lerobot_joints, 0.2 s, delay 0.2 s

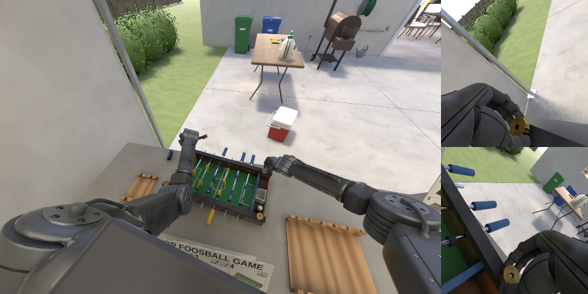R joints 67 19 -102 67 43 -36 54, 604 -45 100, -1 0 -100, 93 38 0, 18, tips 13 23 104, 21 52 106, 5 54 105, -8 36 47, -18 35 43. L joints 30 2 22 66 -31 -64 38, 589 405 102, 0 0 -100, -58 -82 0, 18, tips 13 -23 104, 20 -54 105, 5 -54 105, -8 -34 50, -18 -33 45. Torso joints 860. Base. Camera 129 30 748, 62 24 -75, 36 -93 0
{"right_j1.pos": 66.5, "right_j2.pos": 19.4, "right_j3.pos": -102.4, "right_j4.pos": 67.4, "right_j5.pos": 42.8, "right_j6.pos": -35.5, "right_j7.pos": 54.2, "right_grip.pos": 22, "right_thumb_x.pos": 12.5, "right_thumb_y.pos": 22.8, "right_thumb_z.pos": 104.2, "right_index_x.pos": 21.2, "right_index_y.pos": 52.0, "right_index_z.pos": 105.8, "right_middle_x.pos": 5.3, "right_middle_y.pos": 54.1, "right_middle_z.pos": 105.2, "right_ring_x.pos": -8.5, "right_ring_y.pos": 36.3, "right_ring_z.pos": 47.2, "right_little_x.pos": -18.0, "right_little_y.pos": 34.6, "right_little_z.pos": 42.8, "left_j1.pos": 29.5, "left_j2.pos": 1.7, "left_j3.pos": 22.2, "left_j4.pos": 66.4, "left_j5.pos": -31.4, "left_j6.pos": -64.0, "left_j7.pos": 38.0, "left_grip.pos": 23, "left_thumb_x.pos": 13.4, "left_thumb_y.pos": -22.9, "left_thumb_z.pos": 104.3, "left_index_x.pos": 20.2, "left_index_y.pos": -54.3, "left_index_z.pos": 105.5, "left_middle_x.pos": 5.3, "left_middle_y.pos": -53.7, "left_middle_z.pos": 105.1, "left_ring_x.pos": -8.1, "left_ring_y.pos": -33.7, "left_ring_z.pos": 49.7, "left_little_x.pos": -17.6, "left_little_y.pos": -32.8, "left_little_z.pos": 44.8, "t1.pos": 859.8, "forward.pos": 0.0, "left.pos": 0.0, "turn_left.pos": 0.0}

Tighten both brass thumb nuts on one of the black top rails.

{"right_j1.pos": 66.5, "right_j2.pos": 19.4, "right_j3.pos": -102.4, "right_j4.pos": 67.4, "right_j5.pos": 42.7, "right_j6.pos": -35.5, "right_j7.pos": 54.2, "right_grip.pos": 4, "right_thumb_x.pos": 13.9, "right_thumb_y.pos": 36.7, "right_thumb_z.pos": 100.2, "right_index_x.pos": 19.4, "right_index_y.pos": 44.3, "right_index_z.pos": 103.5, "right_middle_x.pos": 5.0, "right_middle_y.pos": 46.1, "right_middle_z.pos": 102.3, "right_ring_x.pos": -8.7, "right_ring_y.pos": 35.7, "right_ring_z.pos": 46.8, "right_little_x.pos": -17.5, "right_little_y.pos": 33.9, "right_little_z.pos": 43.4, "left_j1.pos": 30.4, "left_j2.pos": 1.2, "left_j3.pos": 22.4, "left_j4.pos": 65.4, "left_j5.pos": -33.7, "left_j6.pos": -64.8, "left_j7.pos": 41.2, "left_grip.pos": 22, "left_thumb_x.pos": 13.6, "left_thumb_y.pos": -22.3, "left_thumb_z.pos": 104.2, "left_index_x.pos": 19.6, "left_index_y.pos": -54.7, "left_index_z.pos": 105.4, "left_middle_x.pos": 5.4, "left_middle_y.pos": -53.9, "left_middle_z.pos": 105.0, "left_ring_x.pos": -8.0, "left_ring_y.pos": -33.6, "left_ring_z.pos": 49.9, "left_little_x.pos": -17.6, "left_little_y.pos": -32.8, "left_little_z.pos": 45.2, "t1.pos": 859.8, "forward.pos": 0.0, "left.pos": 0.0, "turn_left.pos": 0.0}
